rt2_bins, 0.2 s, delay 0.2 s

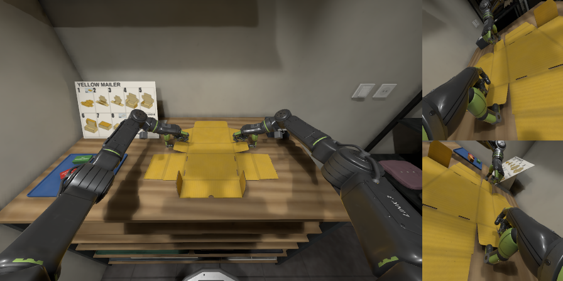R 637 -157 29, 2 25 -97, 28 93 24, 35, tips 14 11 109, 16 78 108, 6 44 74, -10 40 66, -22 39 60. L 637 157 31, 3 -25 -97, -28 93 -25, 34, tips 14 -12 108, 16 -78 108, 7 -43 74, -10 -40 66, -21 -39 60. Base. Head 0 40. Camera 108 0 502, 76 0 -64, 0 -100 0

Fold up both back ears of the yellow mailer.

0 128 138 139 153 128 128 185 128 129 128 128 128 128 128 128 128 128 128 128 128 128 128 128 118 139 103 129 127 186 128 128 128 128 128 128 128 128 128 128 128 128 128 128 128 128 128 128 128 128
